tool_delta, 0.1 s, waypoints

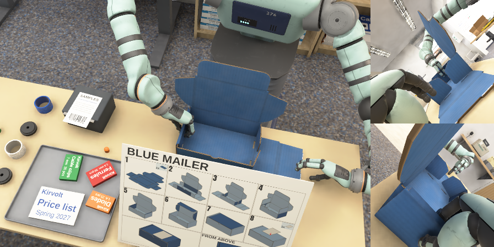R 12 897 552, 9 99 -9, 94 -11 -33, 3, tips 12 29 104, 18 44 106, 1 46 105. L 361 901 421, -60 77 21, 73 64 -25, 53, tips 13 -7 105, 18 -72 105, 3 -73 106. Base. Camera 1717, 1 84 54, 100 -2 0

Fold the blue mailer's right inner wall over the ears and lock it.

R502500496507491493497t507537478i496474485m503488493 L494497503501496496499t500500500i500500500m500500500 B499500500
